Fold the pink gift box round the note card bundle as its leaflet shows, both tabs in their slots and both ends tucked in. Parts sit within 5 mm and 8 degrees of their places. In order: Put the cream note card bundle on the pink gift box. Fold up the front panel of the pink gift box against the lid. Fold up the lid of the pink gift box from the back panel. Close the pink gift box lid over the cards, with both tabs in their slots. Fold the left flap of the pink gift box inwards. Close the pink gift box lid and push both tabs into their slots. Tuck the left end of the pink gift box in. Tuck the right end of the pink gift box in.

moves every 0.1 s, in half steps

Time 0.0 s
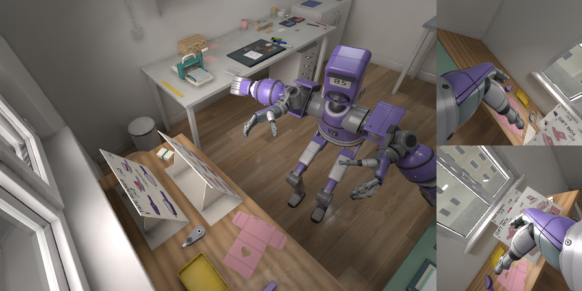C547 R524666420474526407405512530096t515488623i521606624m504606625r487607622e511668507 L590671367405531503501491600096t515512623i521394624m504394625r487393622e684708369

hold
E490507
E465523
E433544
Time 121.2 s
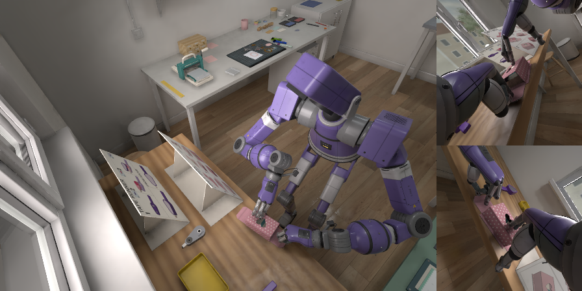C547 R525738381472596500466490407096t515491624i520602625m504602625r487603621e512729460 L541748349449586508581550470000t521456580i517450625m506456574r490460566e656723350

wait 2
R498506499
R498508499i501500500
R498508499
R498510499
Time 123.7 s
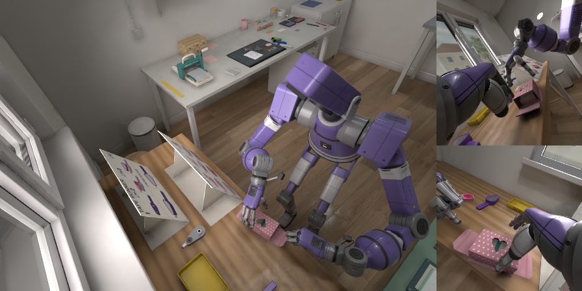C547 R519732366516595474435490425096t515491624i521602625m504602625r487603621e518734458 L545731344440572534563569465000t521456580i517453624m506456574r490460566e653723349

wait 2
Lt500500502i499496501
Lt499502517i498482504
Lt497518538i497465504
Lt495546541i497454501
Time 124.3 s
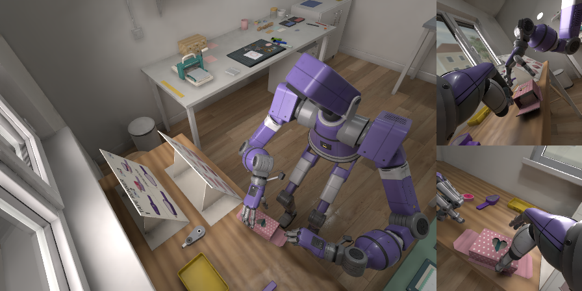C547 R519732366516595474435490425096t515491624i521602625m504602625r487603621e518734458 L545732344440572534563569465000t520458598i516439628m506456574r490460566e653723349

Lt496550526i500458497
Lt497538507
Lt499519498i501483496
hold
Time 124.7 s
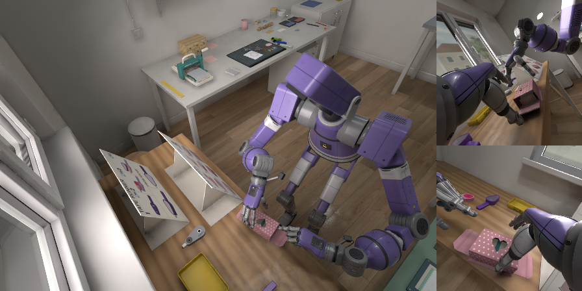C547 R519732366516595474435490425096t515491624i521602625m504602625r487603621e518734458 L545732344440572534563569465066t515508624i515399625m506456574r490460566e653723349

hold
hold
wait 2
R500504500 L500502500t500498501
R500520500 L500514500504500506500t500489502i500506502
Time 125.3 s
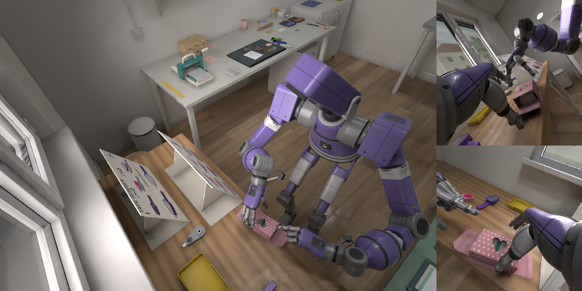C547 R519732366516595474435490425096t515491624i521602625m504602625r487603621e518734458 L545732344440572534563569465071t515512623i515394624m506456574r490460566e653723349

R502536501 L502526501507500510500t500484501i500511501
R502542501 L502520501i500512501
R500540500 Lt500491500i500511500
R500524500 Lt500490500i500511500
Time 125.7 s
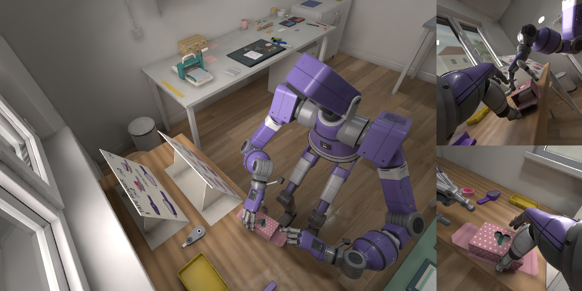C547 R519740366516595474435490425096t515491624i521602625m504602625r487603621e521736462 L545735344436568536560573467049t515496624i516408625m506456574r490460566e652726352

R500508500 Lt500492500i500512500
Li500505500
L500500500499500502500t500497500i500504500
Lt500496500i500504500r500500499
